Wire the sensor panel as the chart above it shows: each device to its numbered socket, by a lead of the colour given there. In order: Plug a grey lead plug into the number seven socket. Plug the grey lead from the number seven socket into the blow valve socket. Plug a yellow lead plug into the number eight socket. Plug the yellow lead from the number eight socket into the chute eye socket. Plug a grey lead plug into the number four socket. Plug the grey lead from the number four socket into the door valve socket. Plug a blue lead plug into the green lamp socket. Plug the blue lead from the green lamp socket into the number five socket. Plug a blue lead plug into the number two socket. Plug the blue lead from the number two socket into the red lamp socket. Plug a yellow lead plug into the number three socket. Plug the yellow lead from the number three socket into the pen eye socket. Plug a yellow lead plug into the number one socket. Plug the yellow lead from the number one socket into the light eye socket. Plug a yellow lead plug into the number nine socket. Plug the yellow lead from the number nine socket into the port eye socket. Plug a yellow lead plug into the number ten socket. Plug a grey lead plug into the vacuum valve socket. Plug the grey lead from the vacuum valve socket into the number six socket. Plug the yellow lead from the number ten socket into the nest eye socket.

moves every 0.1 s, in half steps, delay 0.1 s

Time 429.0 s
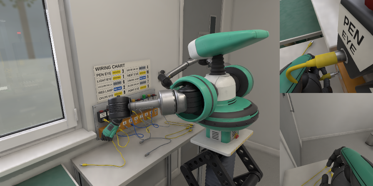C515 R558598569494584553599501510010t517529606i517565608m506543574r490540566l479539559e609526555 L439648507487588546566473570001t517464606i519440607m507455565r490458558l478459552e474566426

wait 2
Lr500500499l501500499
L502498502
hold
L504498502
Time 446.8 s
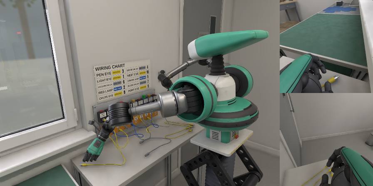C515 R558598569494584553599501510010t517529606i517565608m506543574r490540566l479539559e609526555 L414657465449585511516497599012t517472606i517434608m506457574r490460566l479461559e475572421

L484522497496490500500
L490516499498492502500
L494510500
L498504498500498500500
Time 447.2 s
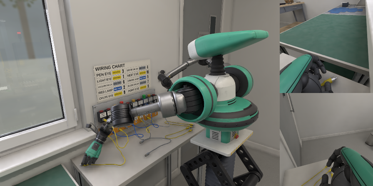C515 R558598569494584553599501510010t517529606i517565608m506543574r490540566l479539559e609526555 L411662464448585505509500600012t517472606i517434608m506457574r490460566l479461559e476576428

hold
L500498500
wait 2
L500500500
L498504500
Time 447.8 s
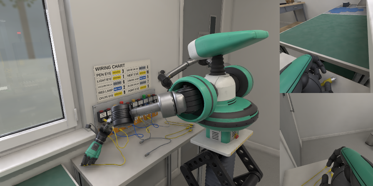C515 R558598569494584553599501510010t517529606i517565608m506543574r490540566l479539559e609526555 L411662464448585505508499600012t517472606i517434608m506457574r490460566l479461559e476577429

L498506500
L500508502
L500508502
L500510500
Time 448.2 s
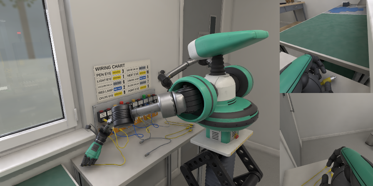C515 R558598569494584553599501510010t517529606i517565608m506543574r490540566l479539559e609526555 L410664465448585505509499600012t517472606i517434608m506457574r490460566l479461559e477578430

L500510498498500502500
L500510500
L500510500500500500500
L500510500
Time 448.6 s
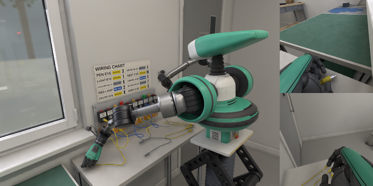C515 R558598569494584553599501510010t517529606i517565608m506543574r490540566l479539559e609526555 L410666465447585504508500600012t517472606i517434608m506457574r490460566l479461559e478579431

L500508500
L500508500
L500510498
L500510500
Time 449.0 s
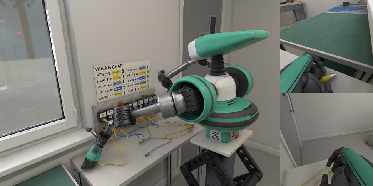C515 R558598569494584553599501510010t517529606i517565608m506543574r490540566l479539559e609526555 L410668464447585504508500600012t517472606i517434608m506457574r490460566l479461559e478580432

L500508500
L500504500
L500498500
hold
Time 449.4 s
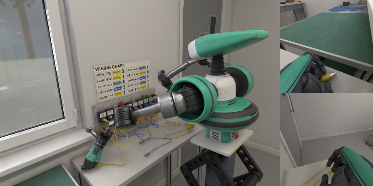C515 R558598569494584553599501510010t517529606i517565608m506543574r490540566l479539559e609526555 L410669464447585504508500600012t517472606i518434608m506457574r490460566l479461559e478581433

hold
hold
hold
hold
L500500498t500495500i500505500
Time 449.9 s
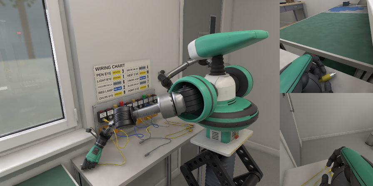C515 R558598569494584553599501510010t517529606i517565608m506543574r490540566l479539559e609526555 L410669464447585504508500600012t517472606i518434608m506457574r490460566l479461559e478581433

hold
Li500505500
Li501505500
Lt500499500i501505500
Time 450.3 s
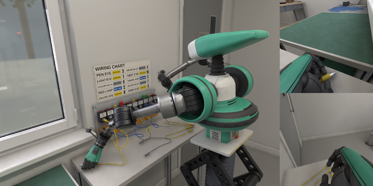C515 R558598569494584553599501510010t517529606i517565608m506543574r490540566l479539559e609526555 L410669464447585504508500600005t517468606i518438608m506457574r490460566l479461559e478581433

Lt500499500i501506499
Lt500500499i500502499
Lt501496498i501505497m500500498r500500498l500500499
Lt501493497i501507496m500500497r500500497l500500497
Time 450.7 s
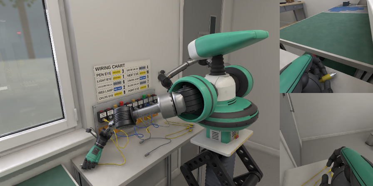C515 R558598569494584553599501510010t517529606i517565608m506543574r490540566l479539559e609526555 L410669464447585504508500600004t517468606i518442608m506457574r490460566l479461559e478581433

L500498500t501490496i502510495l501500497
L502494500t501490496m500500497r500500497
L502486498m500500497r500500497l501499498
L502482500i501510495m500500497l500500498
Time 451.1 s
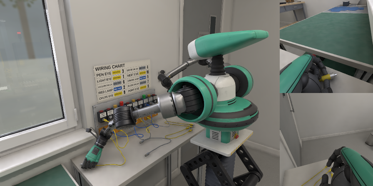C515 R558598569494584553599501510010t517529606i517565608m506543574r490540566l479539559e609526555 L410668464447585504508500600001t517466606i520443608m506457570r490460562l479461556e478581433

L502478500m501500497r500500497l500500498
L504474498500502500500m501500497l500500498
L506470498500506500500i502510494m500500497r500500497l500499498
L512466499502510500500
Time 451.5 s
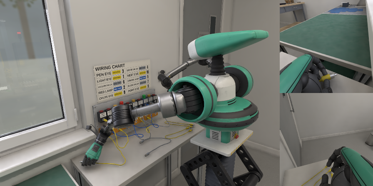C515 R558598569494584553599501510010t517529606i517565608m506543574r490540566l479539559e609526555 L411663464447585505510500600001t517466606i518443608m507457567r491460559l479460553e477578430

L514464501502512498500m500500497r499499498l500499498
L516466503502512498500
L520466505502514500500
L522466505502514500500m500498499r500499499l500499499
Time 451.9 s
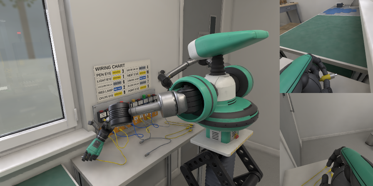C515 R558598569494584553599501510010t517529606i517565608m506543574r490540566l479539559e609526555 L414656465449585511518498598001t517466606i519443608m507457563r490459557l479459551e475573422

L524468505502514498500
L526468507502514498500
L526468507502514500500r500498499
L524466509502514500500
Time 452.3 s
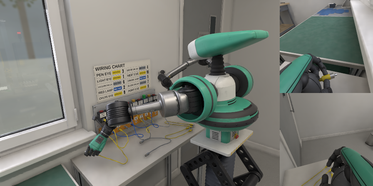C515 R558598569494584553599501510010t517529606i517565608m506543574r490540566l479539559e609526555 L420649467451585518529497596002t517466606i519443608m507455563r490458556l478458551e475568414

L522468509502514498500
L519468511502512498500
L519468511502512500500
L517466513502512500500
